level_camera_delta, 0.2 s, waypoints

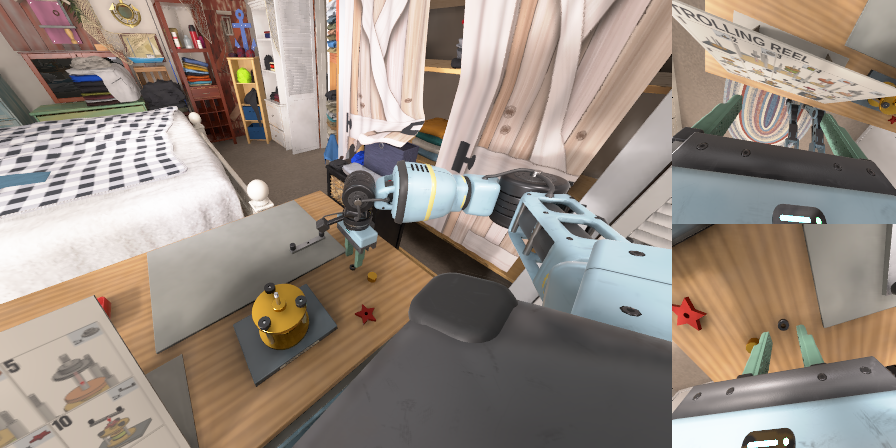R 49 457 420, -1 100 0, -49 -1 87, 36. L -426 165 -32, 0 100 0, 75 0 67, 110. Base. Head -42 39. Camera 503, 0 63 78, 100 0 0

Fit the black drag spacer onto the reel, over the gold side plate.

R499511499500500500500 L500500500 B500500500
